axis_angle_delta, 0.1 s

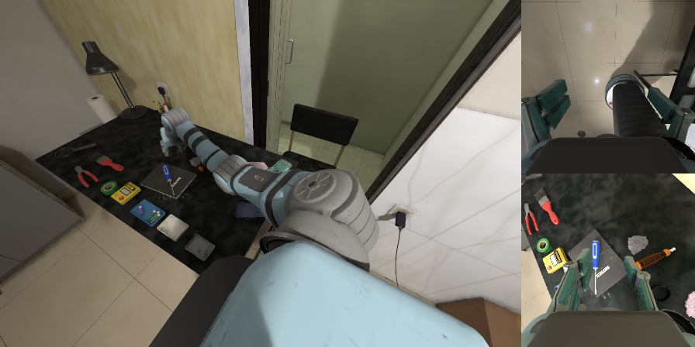R 635 -380 186, 57 -14 -81, -50 -84 -21, 53. L 553 211 229, 0 0 -100, 0 -100 0, 120. Camera 59 -68 668, 33 -57 -75, -87 -50 0

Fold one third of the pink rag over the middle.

right position: -4.5 -2.7 -2.2; rotation: 0.26 0.96 0.13 7.9; gripper: 5.8
left position: 0.0 0.0 0.0; rotation: 0.43 -0.89 0.14 0.1
